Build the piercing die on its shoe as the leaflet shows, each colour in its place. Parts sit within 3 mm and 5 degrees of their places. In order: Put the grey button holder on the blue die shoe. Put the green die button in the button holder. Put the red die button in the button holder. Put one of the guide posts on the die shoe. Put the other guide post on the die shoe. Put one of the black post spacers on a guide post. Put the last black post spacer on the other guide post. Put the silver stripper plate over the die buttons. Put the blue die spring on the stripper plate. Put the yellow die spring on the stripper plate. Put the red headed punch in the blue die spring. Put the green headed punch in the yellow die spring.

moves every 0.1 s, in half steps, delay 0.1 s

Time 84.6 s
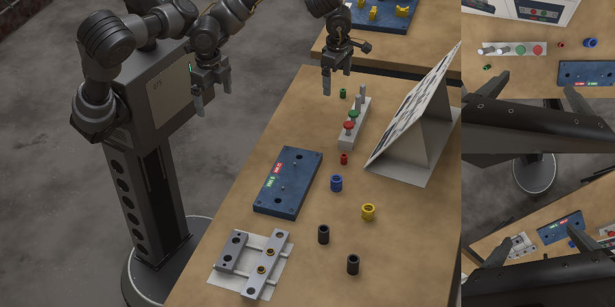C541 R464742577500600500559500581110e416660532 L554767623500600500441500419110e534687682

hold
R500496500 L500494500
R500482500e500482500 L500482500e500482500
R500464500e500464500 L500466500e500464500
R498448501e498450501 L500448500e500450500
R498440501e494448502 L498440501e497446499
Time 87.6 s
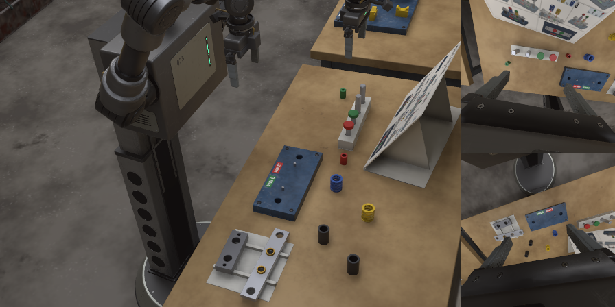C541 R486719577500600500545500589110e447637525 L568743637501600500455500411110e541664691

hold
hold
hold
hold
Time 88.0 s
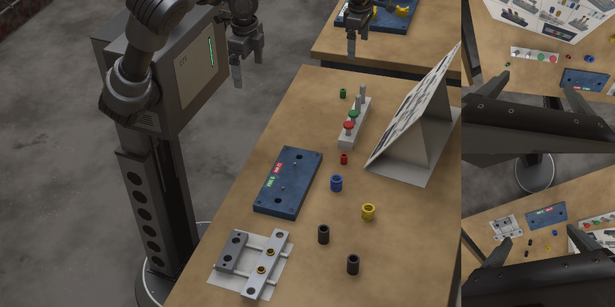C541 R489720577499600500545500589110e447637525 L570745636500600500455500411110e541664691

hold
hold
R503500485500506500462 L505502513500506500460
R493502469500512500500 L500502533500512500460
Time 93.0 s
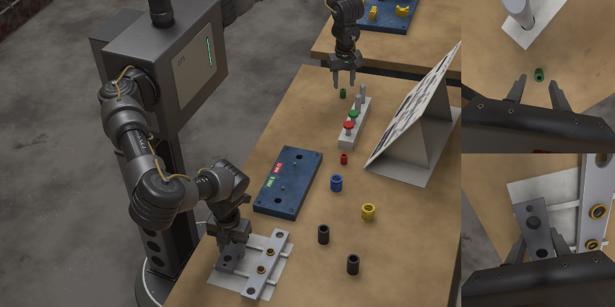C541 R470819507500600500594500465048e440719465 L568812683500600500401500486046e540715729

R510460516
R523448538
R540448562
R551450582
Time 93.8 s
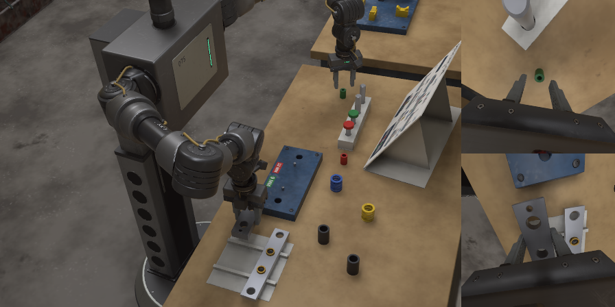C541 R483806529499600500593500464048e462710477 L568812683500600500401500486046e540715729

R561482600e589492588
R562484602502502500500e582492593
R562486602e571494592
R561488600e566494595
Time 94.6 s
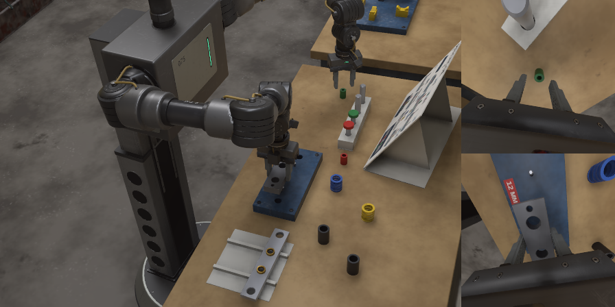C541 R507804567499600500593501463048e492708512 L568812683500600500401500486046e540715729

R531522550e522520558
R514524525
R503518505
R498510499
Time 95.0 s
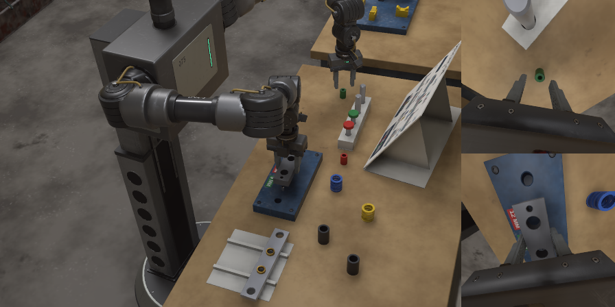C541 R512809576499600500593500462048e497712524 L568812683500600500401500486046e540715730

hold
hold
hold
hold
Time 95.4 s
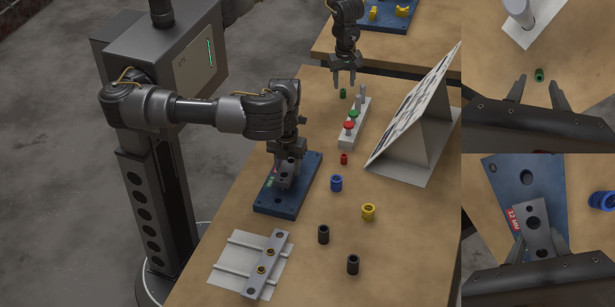C541 R512810576500600500593500462048e497714524 L568812683500600500401500486046e540715730

hold
R498492499
R498492499
hold
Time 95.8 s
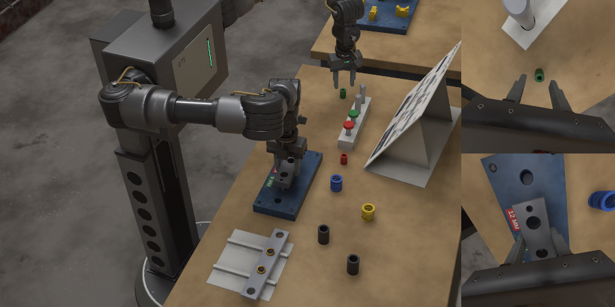C541 R512810575500600500593500462048e497714524 L568812683500600500401500486046e540715730

hold
R502500500 L496512499
R504508499500502500500 L493526498
R504514499 L496532499
R502514500 L498528500
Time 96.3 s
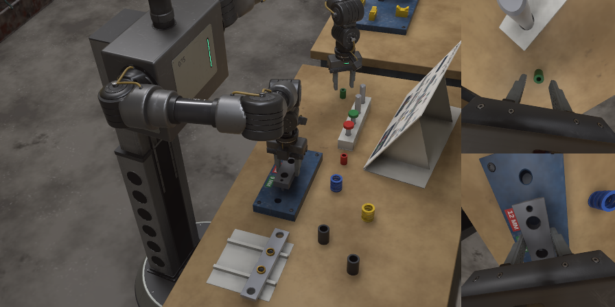C541 R512811575500600500593500462048e497714523 L567814683500600500401500486046e540716729

R500514500
R498514500 L498506500
R498508500
hold
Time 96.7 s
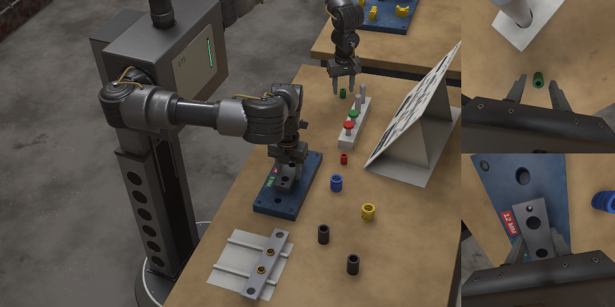C541 R513815575500600500592500462048e498717524 L567818683500600500401500486046e541718728

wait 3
L498498500
L496498499
hold
L498498500
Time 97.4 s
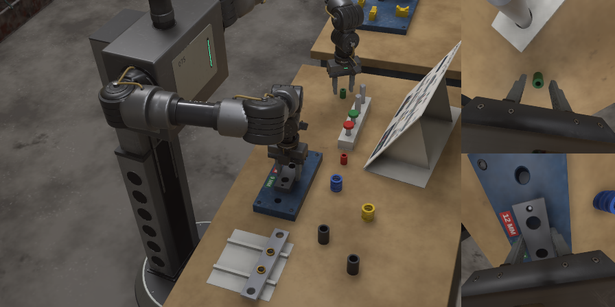C541 R513815575500600500592500462048e498718524 L567818682500600500401500486046e541718728

hold
hold
R498502500500500500514 L498500500500500500460
L498500500500500500460
L500500500500500500460
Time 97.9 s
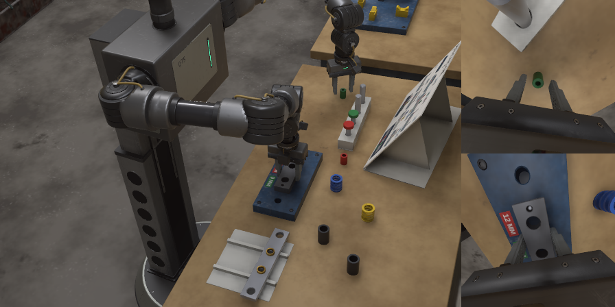C541 R513815575500600499592500462048e498718524 L567818683500600500401500486046e541718729

L500498498500500500463
L500498498
hold
R500496498 L500496500
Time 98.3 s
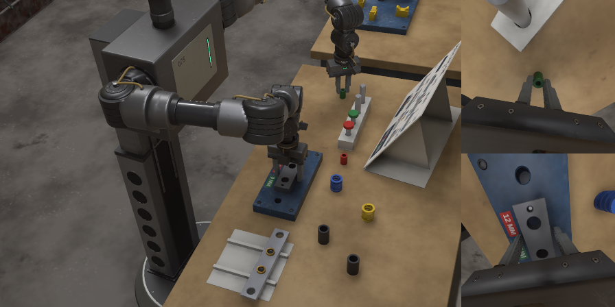C541 R513816576500600500592500462062e498718524 L567818682500600500401500486021e541718728

R500482498 L497482497500502500500
R501466498 L493466489
R505450495500504500500 L481454465500506500500
R513442487500506500500 L469450438500510500500
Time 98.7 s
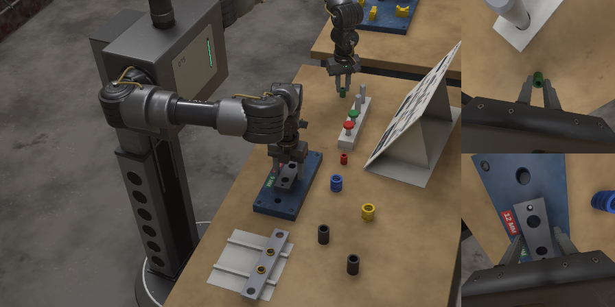C541 R513813575500600500592500462062e498716524 L567815682500600500401500487021e541717729

R534434469500512500500 L456454412502514500500
R555436448500516500500 L448460395502514500500
R574442431500518500500 L444468386500514500500e552472409
R582452423502518500500 L443474384500514502500
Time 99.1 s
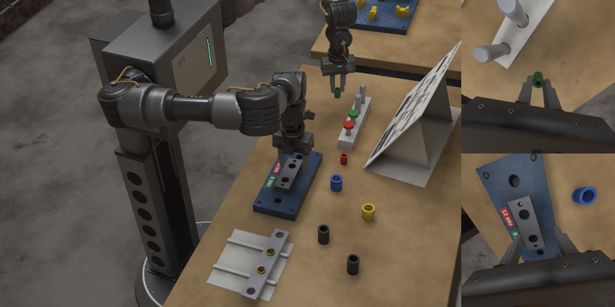C541 R518801570500600499590500455062e495707520 L559806668501600501400501495021e546713721

R588462419500520500500 L441476385499516502500
R589470419500520500500 L439480385500516502500
R589478419500520498500 L441480385498514500500
R588484419500518498500 L441484385500514500500e531480363
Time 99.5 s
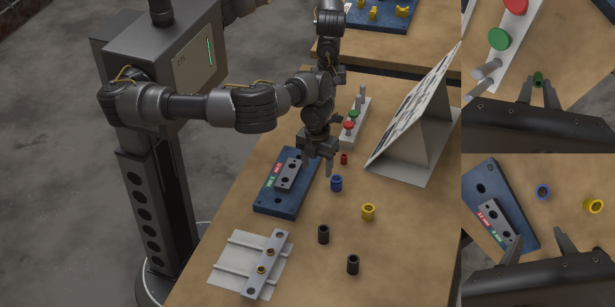C541 R535793556499600500583501445062e493702517 L549802646500600501400500504021e556709700

R581494425500518498500 L441486385500514500500e522482361
R567502437500514498500 L441486383500516500500e510482354
R549512455500510498500 L441488383498516500500e501488360
R530518472500508498500 L439490383498516500500e488476357
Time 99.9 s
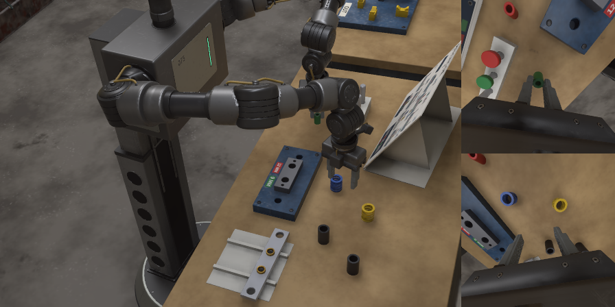C541 R550792542500600501576501435062e495703521 L538799624501600501401500514021e560706674

R514514488 L441490385500514500500e476470356
L441492385500514500500e467474362
R500500500 L441494383500514500500e460486370
L439496383498516500500
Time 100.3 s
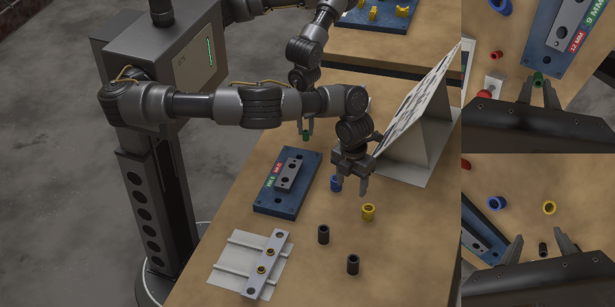C541 R554794538500600501574500433062e496706523 L527798602501600501403500523021e557701646

L441500385498516500500
L444504388498514500500
L449508397500512500500
L457514414500512500500
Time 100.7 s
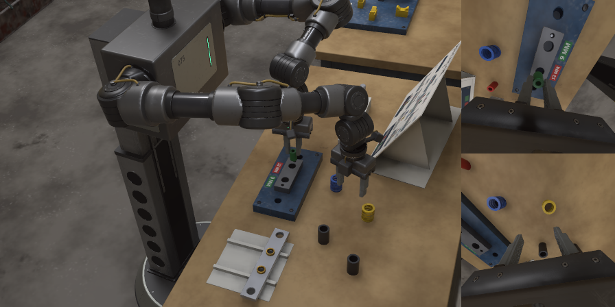C541 R554794538500600500574500433062e496706523 L516798580500600500406500533021e548702624

L472524445
L488530476
L499522496
Le497502497
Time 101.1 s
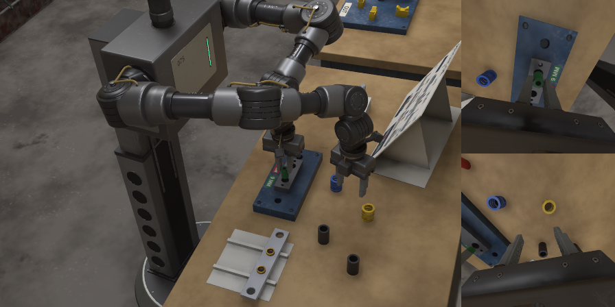C541 R554794538501600501574500433062e496706523 L509802568500600501407500538021e541706612

L500502502
hold
hold
hold
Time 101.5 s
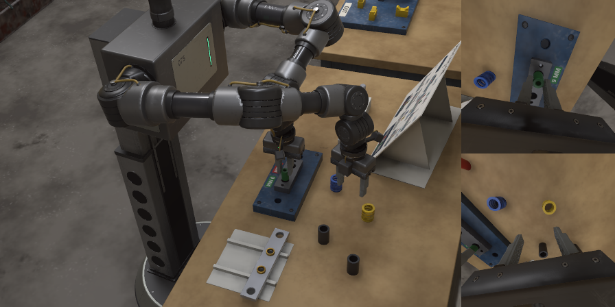C541 R554794538501600500574500433062e496706523 L510803568500600500407500538021e541706612

hold
R502502501 L502500501
hold
R500500502
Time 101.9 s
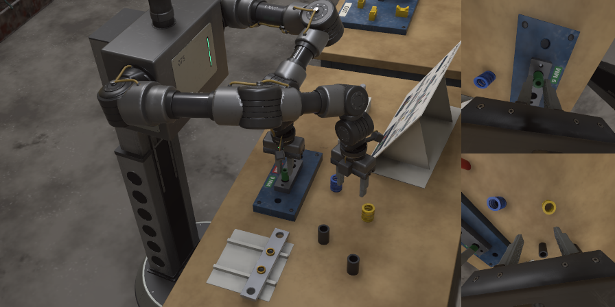C541 R554794538501600500574500433062e496706523 L510803568500600500407500538021e541706612

hold
hold
L499504502
L499510502
L499514502
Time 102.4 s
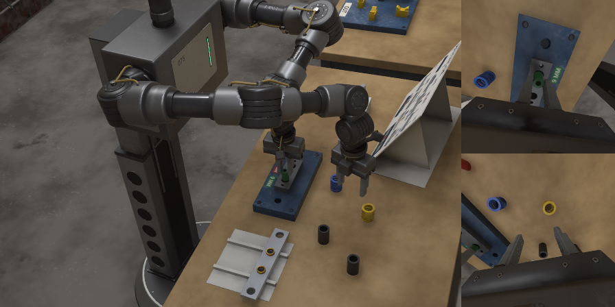C541 R554794538501600500574500433062e497706523 L510804568500600500407500538021e541707612

L498514500
L500518500
L500524500
L500524500
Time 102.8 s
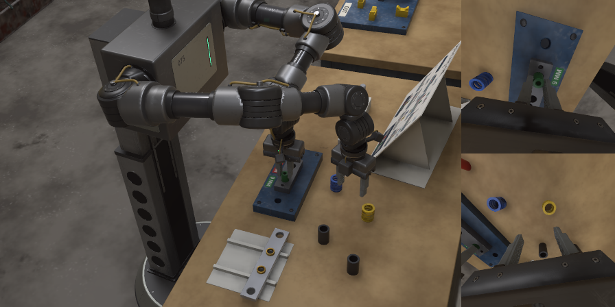C541 R554794538501600500574500433062e497706523 L510807568500600501407500538021e541709612

L500520500
L500512500
hold
hold
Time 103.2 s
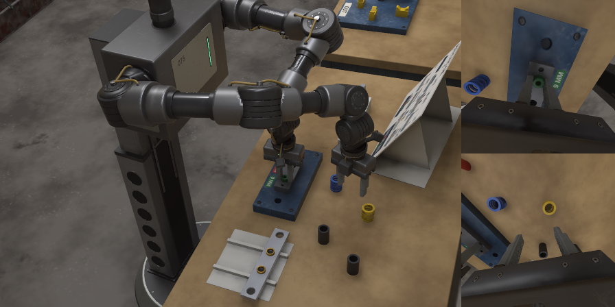C541 R554794538501600500574500433062e497706523 L510810568500600500407500538021e541712611

R500500500500500500484 L500502500500500500523
hold
hold
hold
L499490502
